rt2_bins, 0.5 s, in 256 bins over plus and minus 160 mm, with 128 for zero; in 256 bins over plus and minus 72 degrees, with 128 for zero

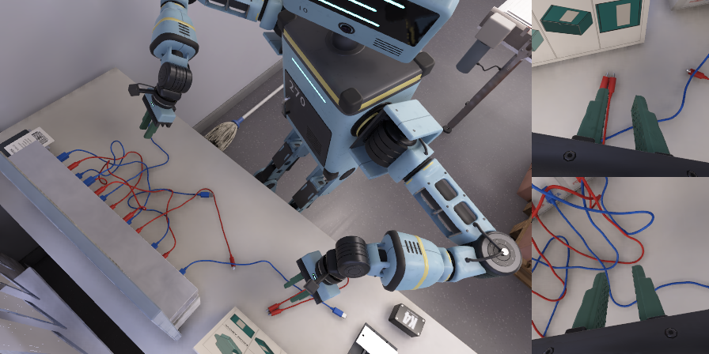R 540 -174 152, 51 0 -86, 1 -100 0, 27. L 372 436 136, 51 -4 -86, -7 -100 1, 27. Base. Camera 631 488 1008, -35 -37 -86, -87 47 15

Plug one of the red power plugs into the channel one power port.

0 128 128 128 128 128 128 193 128 128 128 128 128 128 193 124 137 125
